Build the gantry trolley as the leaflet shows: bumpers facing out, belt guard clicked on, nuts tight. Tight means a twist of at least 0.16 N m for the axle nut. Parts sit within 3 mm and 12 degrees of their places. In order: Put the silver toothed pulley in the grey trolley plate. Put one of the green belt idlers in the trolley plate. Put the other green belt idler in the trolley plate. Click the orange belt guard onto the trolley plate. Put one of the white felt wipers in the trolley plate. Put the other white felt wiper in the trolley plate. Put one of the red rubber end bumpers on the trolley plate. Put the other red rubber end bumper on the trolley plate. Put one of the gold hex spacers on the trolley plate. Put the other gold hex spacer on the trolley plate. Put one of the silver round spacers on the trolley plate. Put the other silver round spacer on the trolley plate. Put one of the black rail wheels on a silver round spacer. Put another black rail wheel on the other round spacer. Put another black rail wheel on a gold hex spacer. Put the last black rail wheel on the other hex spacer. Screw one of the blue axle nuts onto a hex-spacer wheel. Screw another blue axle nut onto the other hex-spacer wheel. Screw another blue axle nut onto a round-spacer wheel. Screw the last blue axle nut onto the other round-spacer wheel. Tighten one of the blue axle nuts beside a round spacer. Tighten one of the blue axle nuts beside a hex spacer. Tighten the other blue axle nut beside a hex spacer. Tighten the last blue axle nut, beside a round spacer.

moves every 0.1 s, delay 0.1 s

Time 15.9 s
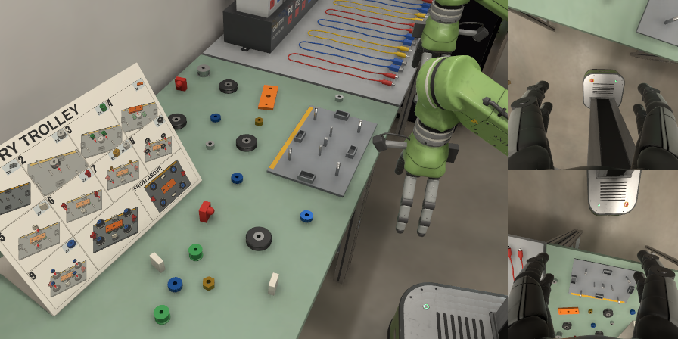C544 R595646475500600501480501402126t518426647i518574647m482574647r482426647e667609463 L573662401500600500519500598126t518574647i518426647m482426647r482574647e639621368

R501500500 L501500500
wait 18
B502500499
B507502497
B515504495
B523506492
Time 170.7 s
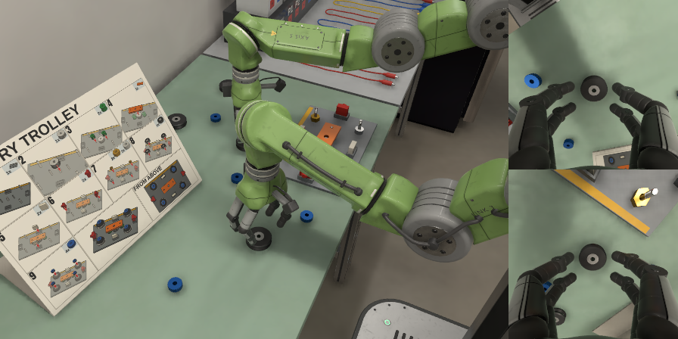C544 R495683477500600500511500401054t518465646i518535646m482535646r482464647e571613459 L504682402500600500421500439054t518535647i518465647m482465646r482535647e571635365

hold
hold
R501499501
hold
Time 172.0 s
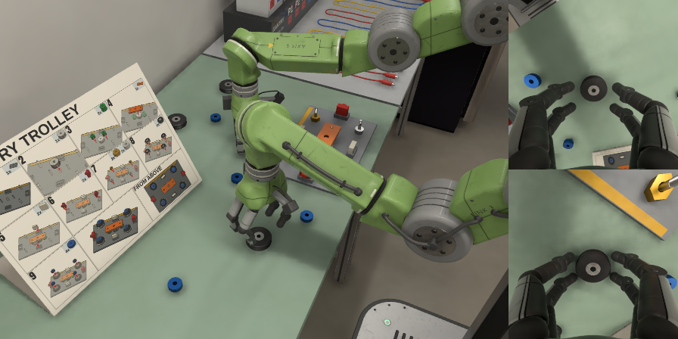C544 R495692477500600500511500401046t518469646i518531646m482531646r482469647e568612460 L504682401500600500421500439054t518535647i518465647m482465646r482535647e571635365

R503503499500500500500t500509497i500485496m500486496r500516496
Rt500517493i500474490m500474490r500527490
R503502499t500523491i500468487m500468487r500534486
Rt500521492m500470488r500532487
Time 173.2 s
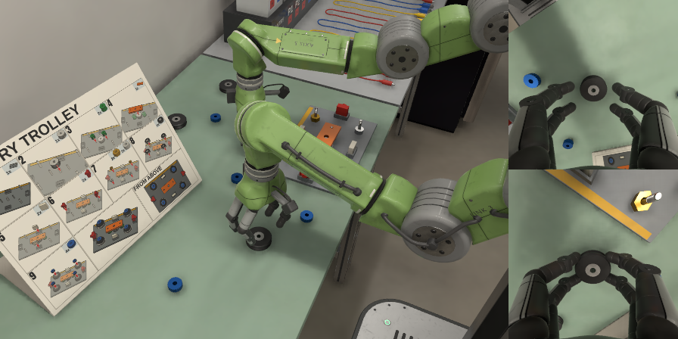C544 R502683474499600501513501401034t519475645i518525645m482524645r482474645e582620455 L504682402500600500421500439054t518535647i518465647m482465646r482535647e571635365

R560489467500492499500
R561498465499491499500
R559502466499490498500t499520493m500471488
R556503469500491498500
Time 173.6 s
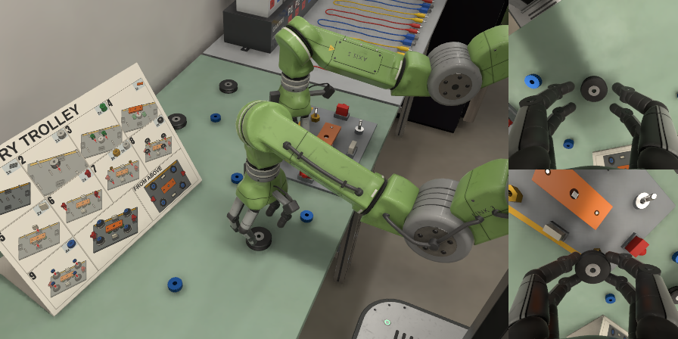C544 R527679460498600501525501403034t519475645i518525645m482524645r482474645e607628448 L504682401500600500421500439054t518535647i518465647m482465646r482535647e571635365

R551502472500491499500
R540501479499492499500
R528501486499494498500
R514501492
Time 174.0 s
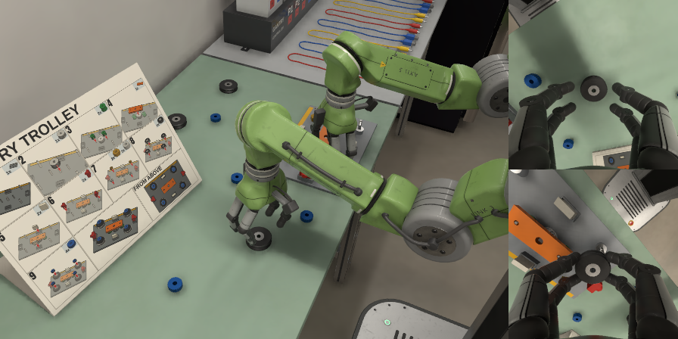C544 R546679449499600501537501407034t519475645i518525645m482524645r482474645e624630445 L504682401500600500421500439054t518535647i518465647m482465646r482535647e570635365

hold
hold
R501499500
hold
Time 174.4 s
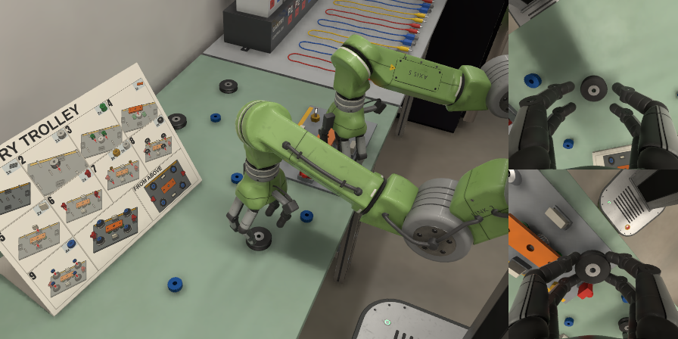C544 R548680448500600500538500408034t519475645i518525645m482524645r482474645e625630445 L504682402500600500421500439054t518535647i518465647m482465646r482535647e570635365

R502499500
R502500501
R502502501
R501504500
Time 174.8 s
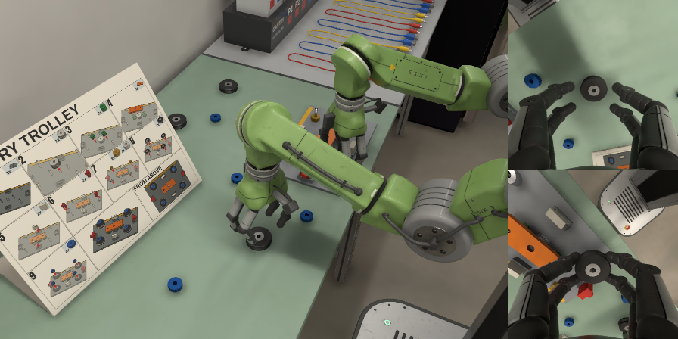C544 R549680448500600500538500408034t519475645i518525645m482524645r482474645e625630445 L504682401500600500421500439054t518535647i518465647m482465646r482535647e570635365

R500504500
R501504500
R501504500
R501505500
